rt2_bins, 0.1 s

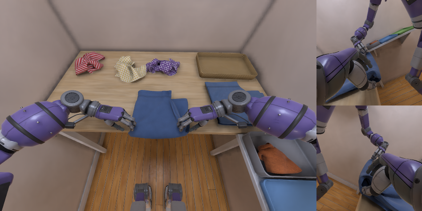R 333 -123 846, -21 43 -88, -1 90 44, 41, tips 15 19 124, 24 74 125, 6 75 125, -10 40 66. L 335 137 847, -20 -43 -88, 0 90 -44, 41, tips 15 -19 124, 24 -74 125, 6 -75 125, -10 -40 66. Base. Head 0 57. Camera 151 0 1314, 54 0 -84, 0 -100 0

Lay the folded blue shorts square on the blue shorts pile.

0 127 126 130 128 124 126 146 128 128 128 128 128 128 128 128 128 128 128 128 128 131 130 130 126 128 146 128 128 128 128 128 128 128 128 128 128 128 128 128 128 128 128 128
